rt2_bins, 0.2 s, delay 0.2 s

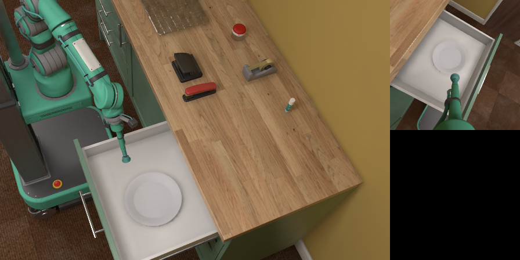R 204 -501 966, 4 -34 -94, -78 -60 18, 40. Camera 9 -1203 2485, 28 42 -87, 91 -40 10

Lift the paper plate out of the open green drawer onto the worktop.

0 141 115 96 129 129 133 0
